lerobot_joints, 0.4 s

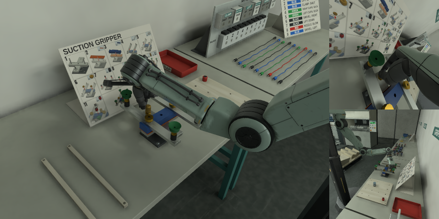R joints 53 31 70 -38 -88 61, 370 -581 77, -11 1 -99, -47 -88 5, 0, tips 27 50 145, 23 63 148, 8 54 76, -13 51 67. Torso joints 749. Base. Camera 611 143 669, -32 -71 -62, -93 36 6
{"j1.pos": 52.5, "j2.pos": 31.1, "j3.pos": 70.4, "j4.pos": -38.0, "j5.pos": -88.0, "j6.pos": 60.6, "grip.pos": 0, "thumb_x.pos": 26.5, "thumb_y.pos": 50.3, "thumb_z.pos": 144.9, "index_x.pos": 22.8, "index_y.pos": 63.4, "index_z.pos": 148.3, "middle_x.pos": 8.2, "middle_y.pos": 54.0, "middle_z.pos": 75.7, "ring_x.pos": -13.4, "ring_y.pos": 51.4, "ring_z.pos": 67.2, "t1.pos": 749.0, "forward.pos": 0.0, "left.pos": 0.0, "turn_left.pos": 0.0}

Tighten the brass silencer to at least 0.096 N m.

{"j1.pos": 52.6, "j2.pos": 31.0, "j3.pos": 70.6, "j4.pos": -37.9, "j5.pos": -88.1, "j6.pos": 60.4, "grip.pos": 16, "thumb_x.pos": 19.0, "thumb_y.pos": 28.5, "thumb_z.pos": 147.4, "index_x.pos": 19.8, "index_y.pos": 83.3, "index_z.pos": 150.9, "middle_x.pos": 8.2, "middle_y.pos": 52.0, "middle_z.pos": 84.9, "ring_x.pos": -13.3, "ring_y.pos": 49.0, "ring_z.pos": 76.6, "t1.pos": 749.1, "forward.pos": 0.1, "left.pos": 0.0, "turn_left.pos": 0.0}
